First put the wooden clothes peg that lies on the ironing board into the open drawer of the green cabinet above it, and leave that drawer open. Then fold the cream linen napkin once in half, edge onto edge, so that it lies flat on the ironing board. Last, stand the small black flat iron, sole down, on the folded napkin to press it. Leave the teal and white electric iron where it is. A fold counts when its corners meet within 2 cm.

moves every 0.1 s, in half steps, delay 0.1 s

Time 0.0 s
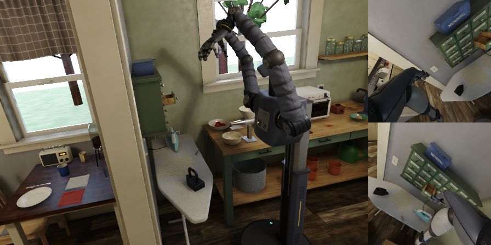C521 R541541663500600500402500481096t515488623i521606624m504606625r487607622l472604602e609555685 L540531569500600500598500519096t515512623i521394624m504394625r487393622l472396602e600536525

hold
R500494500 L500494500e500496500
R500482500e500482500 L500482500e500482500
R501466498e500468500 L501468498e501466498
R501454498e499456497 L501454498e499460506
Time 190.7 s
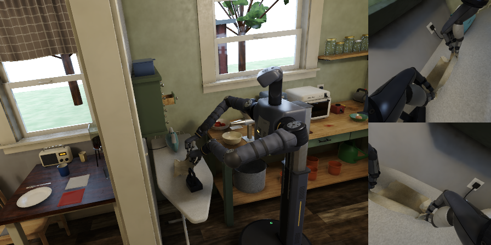C521 R491709642483596476403480489000t515540625i516554626m507545563r490543556l478542551e579635704 L500707598481598509588521457000t514460624i516446626m506456567r490458560l478459554e548649506

R531532503505494489500 L530534502494504489500
R530532501505496489500 L531534503494504489500
R530530501505496489500 L530534502496502489500e507522503
R528526502505496489500 L527532503496502489500e512534503
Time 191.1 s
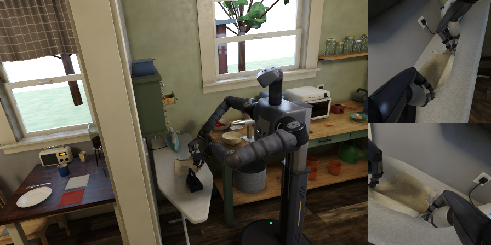C521 R498716643491597479402488485000t515540625i516554626m507545563r490543556l478542551e580635704 L507715599489599505588512454000t514460624i516446626m506456567r490458560l478459554e549651507

R522520501504496491500 L521522503497502492500e509526504
R513514499 L514514502497502497500
hold
hold
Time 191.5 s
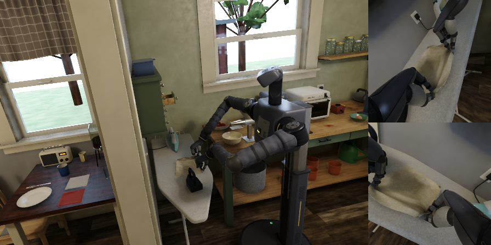C521 R503720643498598482402494482000t515540625i516554626m507545563r490543556l478542551e580635704 L512720600495600503588506452000t514460624i516446626m506456567r490458560l478459554e551656508

hold
hold
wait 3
Rt501510496i502488496m500500501r500500501 Lt501497499i500503499m500501501r500500501l501501501
Rt501497499i500502499m500499505r500499502l500500502 Lt501507500i500493500m500501503r500500502l500500502
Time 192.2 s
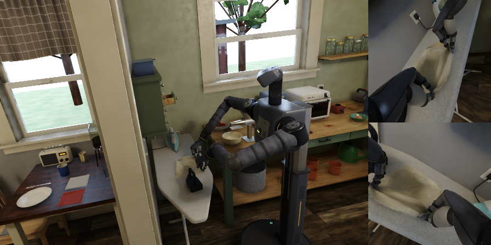C521 R503720643498598482402494482000t515540625i516554626m507545563r490543556l478542551e580635704 L512720600495600502588506452000t514460624i516446626m506456567r490458560l478459554e551656508

Rt500482500i499517500m500501507r500499505l501497505 Lt501518500i499482500m500501504r499499503l500500503
Rt500478500i498524500m500499509r500498505l501497507 Lt501522500i499478500m500501504r499499503l500500503
Rt500480500i499521500r500499504 Lt500516500i499484500m500501503r500500502
Rt500490499i499509499l500500504 Lm500500502r500500502
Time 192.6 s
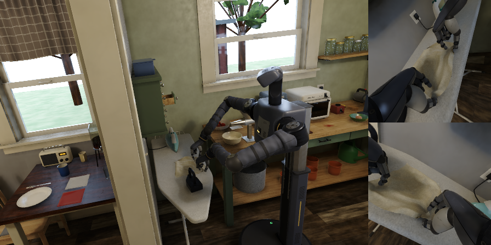C521 R503721643498598482402494482020t515523625i515572626m507544571r490541561l479539557e580635704 L512720600495600502588506452021t515478624i516428626m506457572r490458563l478460558e551656508

Ri500502499m500500502r500500502l500500502 Lm500499502r500501501l500500501
Rr500500502 Lt500501500r500501501
Rr500500502 Lr500501501l500501501
Rr500500502
Lr500501501
Rr500499501
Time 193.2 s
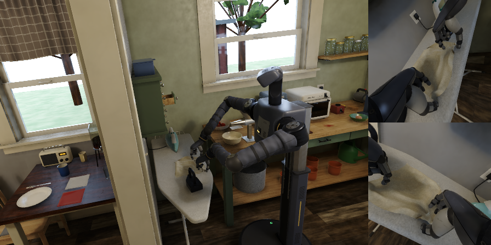C521 R503721643498598482402494482029t515517624i515577625m507544574r490541565l478539559e580635704 L512720600495600502588506452028t515483624i515424626m506456574r490459565l478461559e551656508

Rr500499501
hold
R500492500 L500494500
R500480500 L500480500
R499464502500496500500 L502466501500502500500
R495454502503492499500 L503458503498506499500
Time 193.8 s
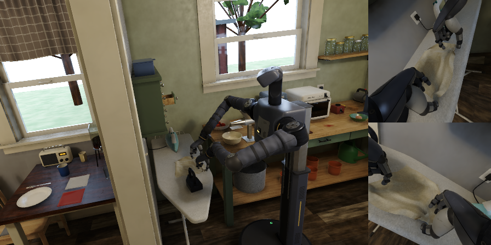C521 R503718643498598482402494482029t515517624i515577625m507544574r490540566l479539559e580634704 L512717600495600502588506452028t515483624i515424626m506456574r490460566l478461559e550656508

R486452502504484500500 L500460509497516501500
R478458501506474501500 L500468515495526502500
R471464502507466503500 L501478518492532503500e496488505
R470468499507464503500 L500482520492532503500e501506507
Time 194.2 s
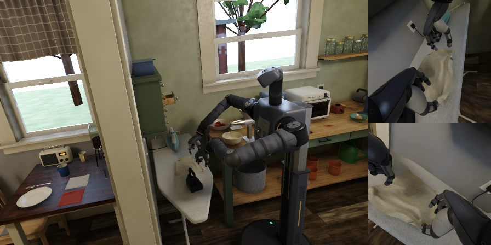C521 R500708644500599485406495467029t515517624i515577625m507544574r490540566l479539559e581632705 L512710602494600500580505440028t515483624i515424626m506456574r490460566l478461559e548650508

R470470499507464503500 L502484521494532504500e503512508
R472468498508464501500 L502484521494534504500e502508510
R472468498510464502500 L500484520494534504500e501508512
R471470500509462504500 L500484520494534504500e499504517
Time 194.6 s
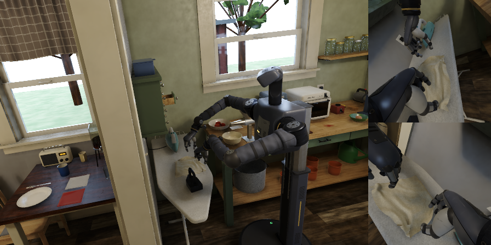C521 R493701644501600491418496443029t515517624i515577625m507544574r490540566l479539559e577633704 L512706606491600496562503422028t515483624i515424626m506456574r490460566l478461559e549651510

R470470499507462503500 L501488518494530504500e496492514
R471470500507464503500 L501490513495524502500
R474472499507468503500 L501494507497514501500
R481478498505474502500e473496488 L501494503499506502500
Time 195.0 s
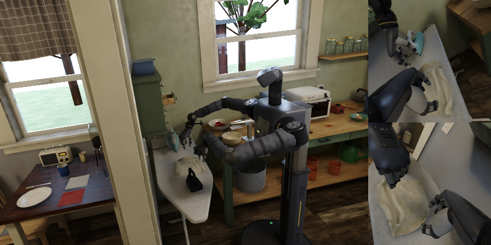C521 R487695644500600497436498423029t515517624i515577625m507544574r490540566l479539559e571635701 L512704610488599494545500411028t515483624i515424626m506456574r490460566l478461559e548650513

R487484499504484500500e481498489
Re491498496
hold
R500500500499500502500
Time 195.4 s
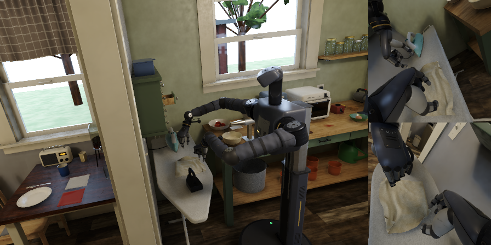C521 R485693644500600500444500417029t515517624i515577625m507544574r490540566l479539559e567635699 L512703610487599494544501410028t515483624i515424626m506456574r490460566l478461559e548649513

hold
hold
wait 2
L501502498
hold
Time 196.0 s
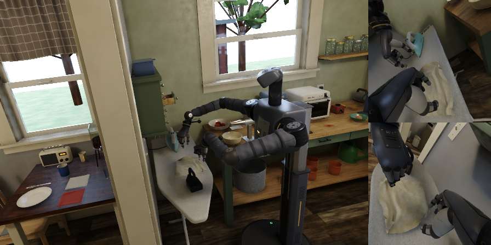C521 R485693644499600500444499417029t515517624i515577625m507544574r490540566l479539559e567635699 L512703610487599494544501410028t515483624i515424626m506456574r490460566l478461559e548650513

hold
hold
R500506500499504497500 L495500496500490500500
R500514500495510496500 L488502492500478500500
R499520502492516494500 L483504488501470498500
